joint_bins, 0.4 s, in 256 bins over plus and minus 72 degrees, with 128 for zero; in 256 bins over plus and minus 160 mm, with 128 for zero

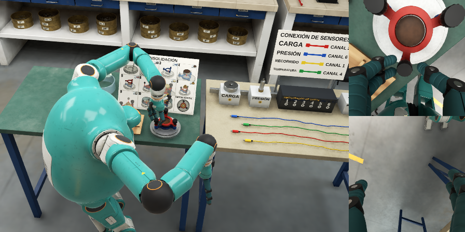R joints 65 111 -54 130 107 -81 -52, 297 -383 162, 0 0 -100, 0 100 0, 126, tips 0 -75 146, 12 74 147, -12 74 147. L joints 82 52 -68 128 -93 93 14, 322 110 84, 1 3 -100, 20 -98 -3, 33, tips 0 25 146, 12 -24 146, -12 -25 147. Torso joints 484. Base. Camera -185 -1083 1260, 34 67 -66, 91 -42 4

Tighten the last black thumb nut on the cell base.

128 128 128 128 128 128 128 255 128 128 128 128 128 128 128 128 128 126 128 130 126 130 129 206 66 128 128 128 128 128 128 128 128 128 128 128 128 128
